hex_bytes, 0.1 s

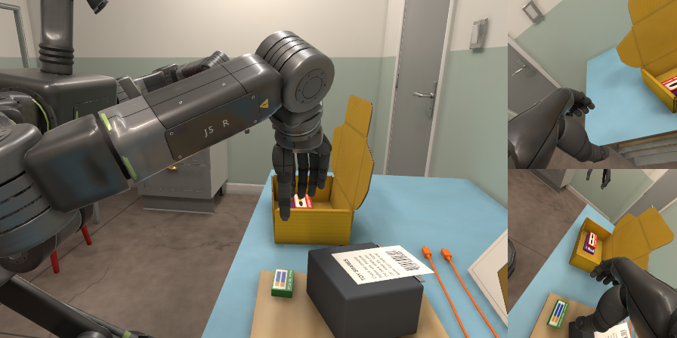R 57 203 512, 0 100 0, 27 0 96, 74, tips 15 2 124, 21 91 126, 4 91 125, -12 92 122, -27 93 108. L 21 185 1057, 15 98 -13, -99 14 -7, 70, tips 15 -4 125, 21 -89 126, 4 -89 125, -13 -90 121, -27 -90 109. Base. Camera 356, 0 29 96, 100 0 0

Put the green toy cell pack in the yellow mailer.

8097D08157FA7FE7C93AA80080080080080080080080080080080080080080080080080080080080080045C800800800800800800800800800800800800800800800800800800
